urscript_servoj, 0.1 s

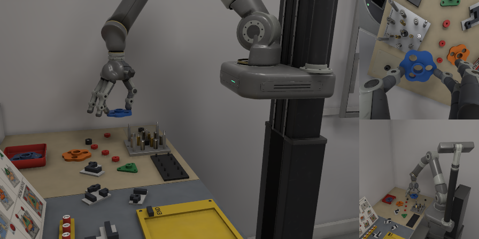R joints 38 35 17 113 -28 39 -51, 520 -199 152, 1 0 -100, 85 53 1, 72, tips 0 -48 176, 30 95 176, 0 47 178, -30 97 176. Torso joints 872. Base. Camera 500 1081 467, -16 -95 -28, -99 16 2
servoj([0.6585, 0.6168, 0.2994, 1.9657, -0.4866, 0.6887, -0.8906])
rq_move(135)
set_thumb([0.000, -0.048, 0.176])
set_index([0.030, 0.095, 0.176])
set_middle([0.000, 0.047, 0.178])
set_ring([-0.030, 0.097, 0.176])
set_torso([0.872])
set_base([0.000, 0.000, 0.0000])

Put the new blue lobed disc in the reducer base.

servoj([0.6350, 0.5303, 0.2579, 2.1260, -0.4124, 0.5947, -0.6967])
rq_move(160)
set_thumb([0.000, -0.037, 0.174])
set_middle([0.000, 0.030, 0.175])
